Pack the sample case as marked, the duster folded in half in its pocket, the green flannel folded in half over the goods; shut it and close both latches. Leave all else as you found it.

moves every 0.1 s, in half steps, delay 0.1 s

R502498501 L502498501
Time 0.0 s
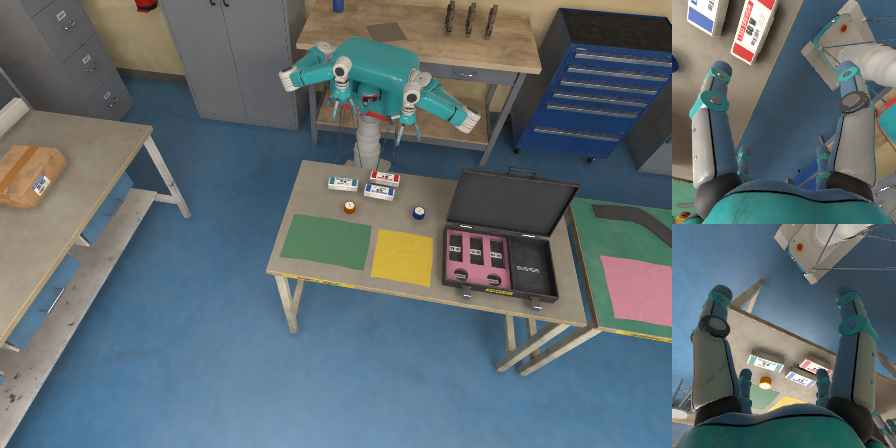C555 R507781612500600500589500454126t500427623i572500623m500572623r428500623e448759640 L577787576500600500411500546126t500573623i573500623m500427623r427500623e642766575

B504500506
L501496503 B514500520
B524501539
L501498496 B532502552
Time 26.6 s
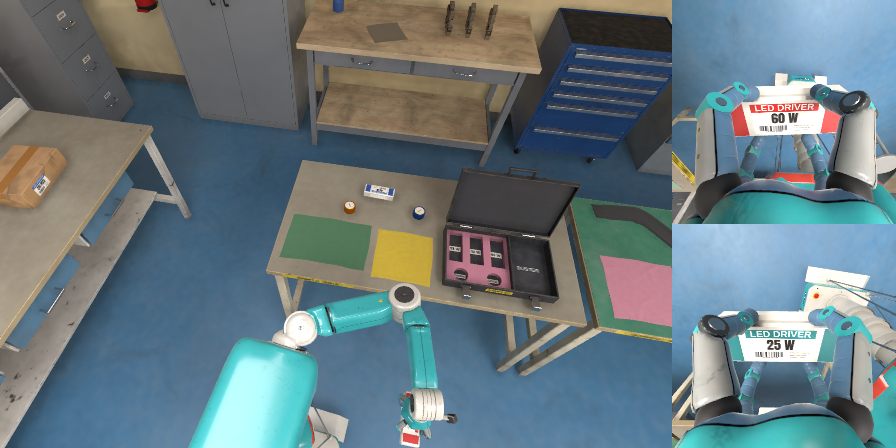C555 R538800218499600500439500579072t500456623i542500623m500541623r459500623e498758159 L556800290500600501556500417072t500545623i543500623m500459623r460500623e551761361

Rt501513498m509475493 Lt501486498i473503493m509523494r517503496 B530558502
Rt501513498m509475493 Lt501486498i473503493m509523494r517503496 B525559498
Rt501513498m509475493 Lt501486498i473503493m509523494r517503496 B519559495
Rt501513498m509475493 Lt501486498i473503493m509523494r517503496 B515560492
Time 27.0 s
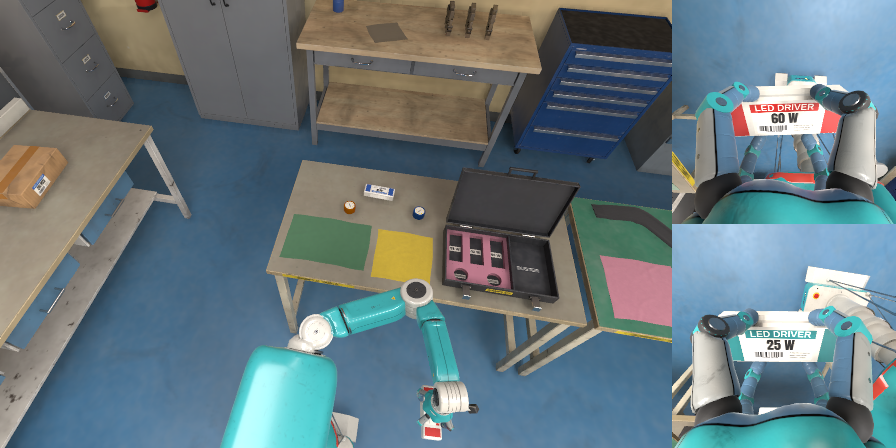C555 R559800221499600500433500574072t500456623i542500623m500541623r459500623e526758159 L571800294500600501562500422072t500545623i543500623m500459623r460500623e561761365

Rt501513498m509475493 Lt501486498i473503493m509523494r517503496 B511561488
R497496501t501513498m509475493 Lt501486498i473503493m509523494r517503496 B507561485
Rt501513498m509475493 Lt501486498i473503493m509523494r517503496
Rt501513498m509475493 Lt501486498i473503493m509523494r517503496
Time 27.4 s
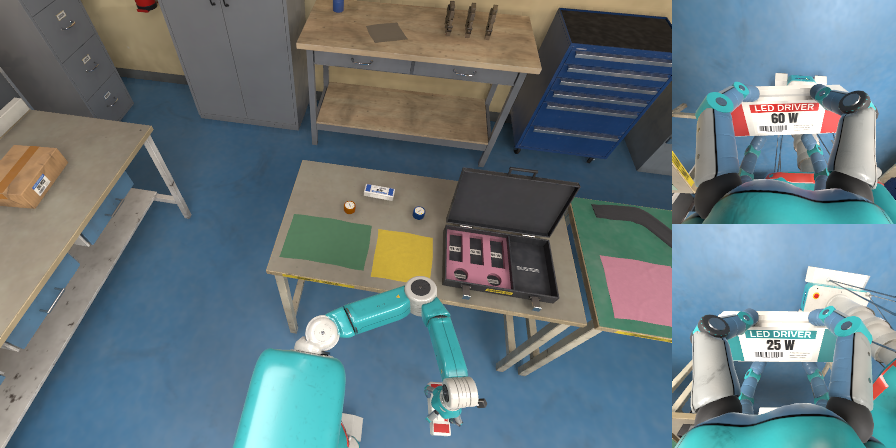C555 R565800223499600500431500572072t500456623i542500623m500541623r459500623e527758158 L576800296500600501564500423072t500545623i543500623m500459623r460500623e567761363

Rt501513498m509475493 Li473503493m509523494r517503496
Rt501513498m509475493 Li473503493m509523494r517503496
Rt501513498m509475493 Li473503493m509523494r517503496
Rt501513498m509475493 L500496500i473503493m509523494r517503496
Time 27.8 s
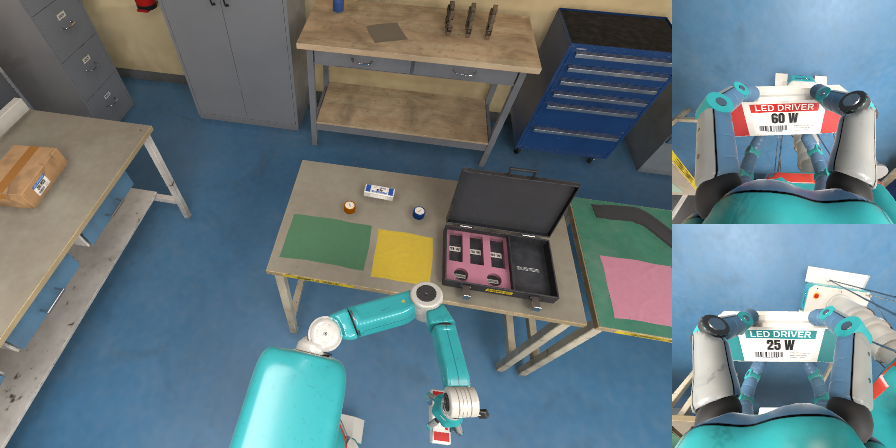C555 R563799222500600500432500573071t500456623i542500623m500541623r459500623e531758160 L575800295501600501563500423072t500545623i543500623m500459623r460500623e563761366

Rt501513498m509475493 Li473503493m508523494r517503496
Rt501513498i473500492m509475493 L495494497i473503493m508523494r517503496
Rt501513498m509475493 Li473503493m508523494r517503496
Rt501513498m509475493 Li473503493m508523494r518503496
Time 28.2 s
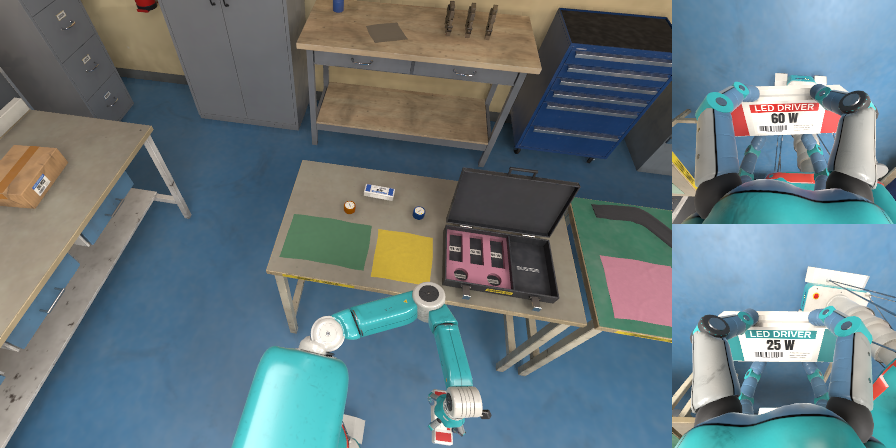C555 R560800217499600500436500577071t500456623i542500623m500541623r459500623e523758157 L576800289500600501559500419072t500545623i543500623m500459623r460500623e569761360

R501496503t501513498m509475493 L501498503i473503493m508523494r518503496 B500500498
R498496496t501513498m509475493 L499496497i473503493m508523494r517503496
R492496487500502500500t501513498m509475493 L497494486500502500500i473503493m508523494r517503496
R495494497t501513498m509475493 L496494495i473503493m508523494r518503496
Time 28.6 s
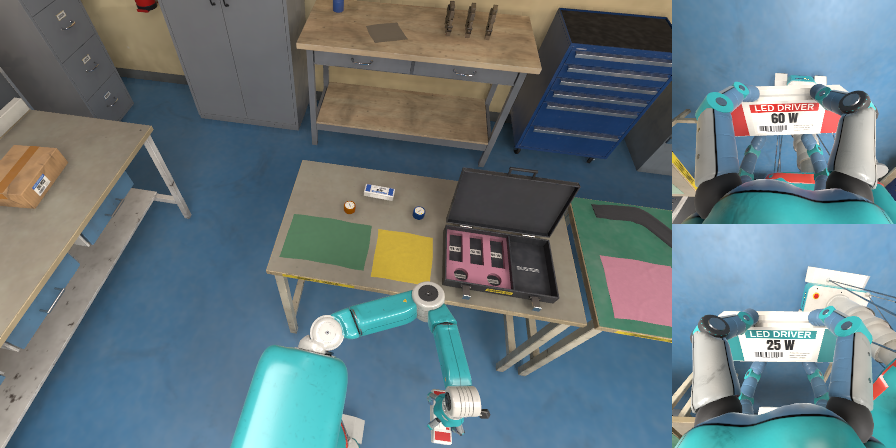C555 R561800218499600500435500576071t500456623i542500623m500541623r459500623e524758157 L576800290500600501560500420072t500545623i543500623m500459623r460500623e568761361

Rt501513498m509475493 L499496504i473503493m508523494r518503496
R501496506500498500500t501513498m509475493 L497496508500498500500i473503493m508523494r518503496
Rt501513498m509475493 Li473503493m508523494r518503496 B502500501
Rt501513498m509475493 Li473503493m508523494r518503496 B506500507
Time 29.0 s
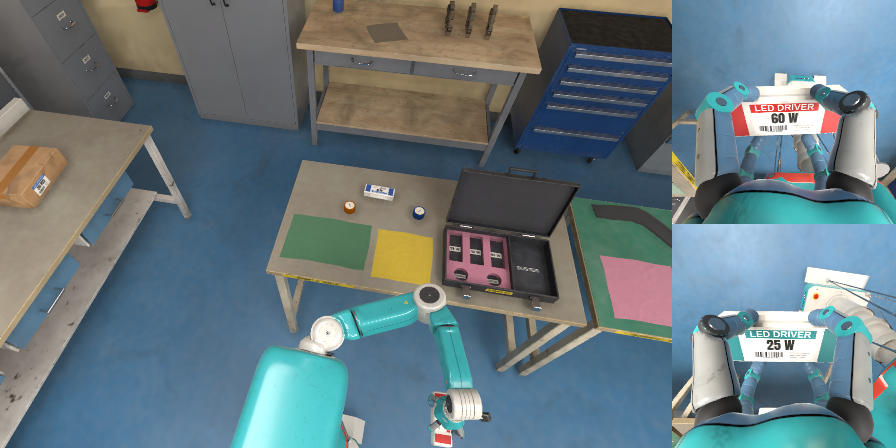C555 R560799217499600500436500577071t500456623i542500623m500541623r459500623e523758157 L576800290500600500559500419072t500545623i543500623m500459623r460500623e568761360

Rt501513498m509475493 Li473503493m508523494r518503496 B511500516
Rt501513498m509475493 Li473503493m508523494r518503496 B517501523
R499496504t501513498m509475493 L498496503t501486498i473503493m508523494r518503496 B523502527
Rt501513498m509475493 Lt501486498i473503493m508523494r518503496 B528503528
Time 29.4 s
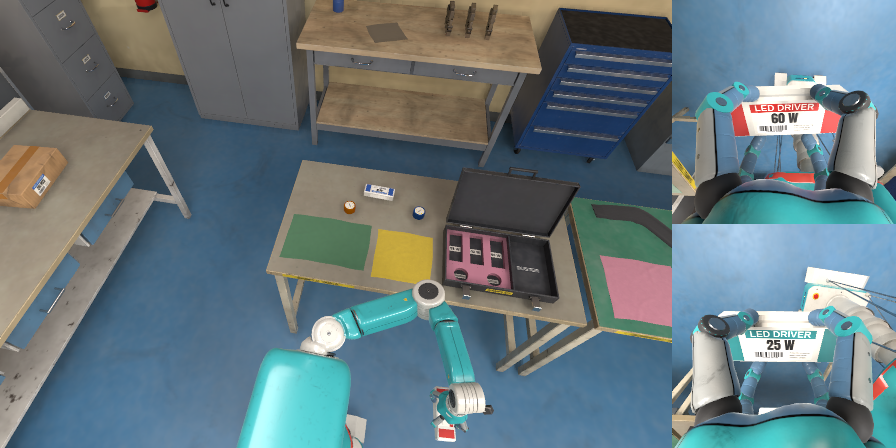C555 R570799222499600500431500572071t500456623i542500623m500541623r459500623e541758160 L580800296500600500564500423072t500545623i543500623m500459623r460500623e568761366

Rt501513498m509475493 Lt501486498i473503493m508523494r518503496 B534504531
Rt501513498m509475493 Lt501486498i473503493m508523494r518503496 B539505534
Rt501513498m509475493 Lt501486498i473503493m508523494r518503496 B543506536
Rt501513498m509475493 Lt501486498i473503493m508523494r518503496 B547508540
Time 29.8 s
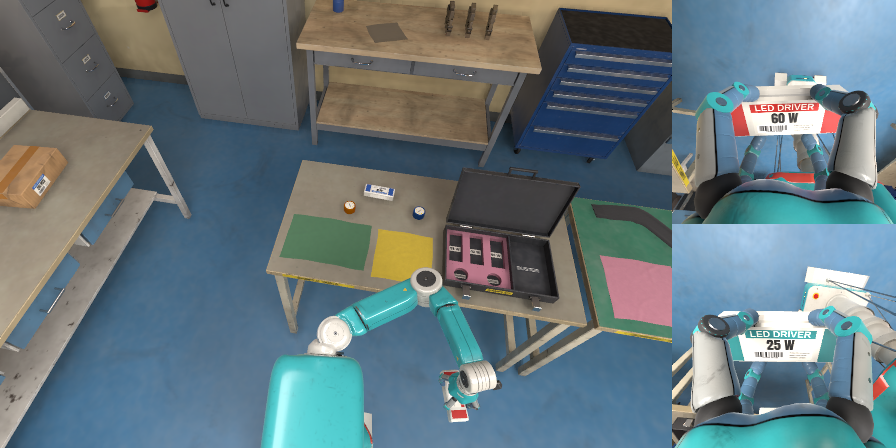C555 R592799235499600499421500561071t500456623i542500623m500541623r459500623e574758170 L591800309500600500575500434072t500545623i543500623m500459623r460500623e569761378

Rt501513498m509475493 Lt501486498i473503493m508523494r518503496 B551510543
Rt501513498m509475493 Lt501486498i473503493m508523494r518503496 B555511546
Rt501513498m509475493 Lt501486498i473503493m508523494r518503496 B558513550
Rt501512498m509475493 L499496502t501486498i473503493m508523494r518503496 B561515553
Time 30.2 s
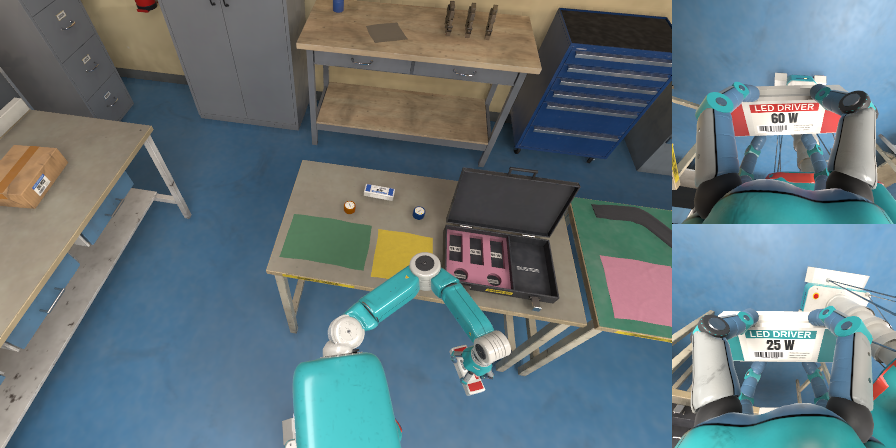C555 R620799257499600499410500544071t500456623i542500623m500541623r459500623e617758190 L605800329500600500587500450072t500545623i543500623m500459623r460500623e569761393

Rt501512498m509475493 Lt501486498i473503493m508523494r518503496 B564516554
Rt501513498m509475493 Lt501486498i473503493m508523494r518503496 B567518557
R499496502t501513498m509475493 Lt501486498i473503493m508523494r518503496 B569520559
Rt501513498m509475493 Lt501486498i473503493m508523494r518503496 B570522560
